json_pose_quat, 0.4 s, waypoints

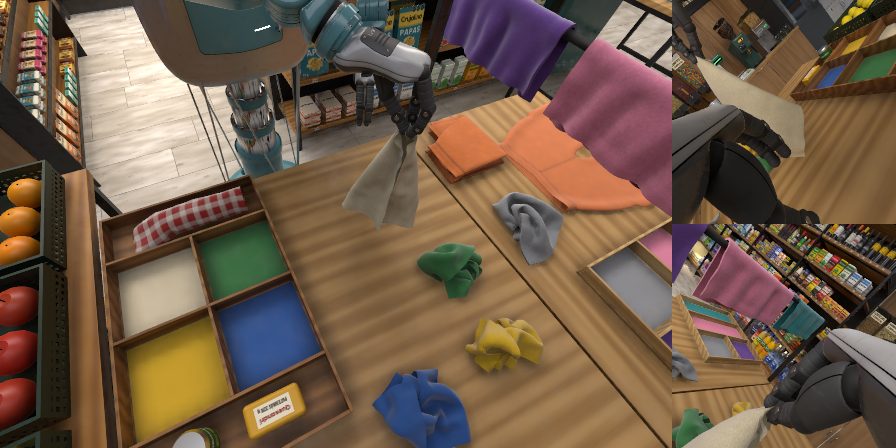R 620 129 1095, 27 28 -92, 73 56 39, 0, tips 10 41 124, 21 47 125, 4 52 126. L 373 200 913, 26 -12 -96, -87 40 -29, 60, tips 15 -9 124, 21 -84 125, 4 -84 125. Base. Camera 891 -125 1379, -47 25 -85, 42 91 4
{"right": {"position": [0.620, 0.129, 1.095], "rotation": [0.061, 0.428, 0.881, 0.191], "gripper": 0.000, "thumb": [0.010, 0.041, 0.124], "index": [0.021, 0.047, 0.125], "middle": [0.004, 0.052, 0.126]}, "left": {"position": [0.373, 0.200, 0.913], "rotation": [0.079, -0.534, 0.833, -0.124], "gripper": 0.060, "thumb": [0.015, -0.009, 0.124], "index": [0.021, -0.084, 0.125], "middle": [0.004, -0.084, 0.125]}, "base": [0.000, 0.000, 0.000]}

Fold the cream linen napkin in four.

{"right": {"position": [0.638, 0.143, 1.091], "rotation": [0.060, 0.312, 0.925, 0.206], "thumb": [0.017, 0.064, 0.116], "index": [0.019, 0.034, 0.118], "middle": [0.005, 0.043, 0.122]}, "left": {"rotation": [0.078, -0.534, 0.832, -0.125]}}
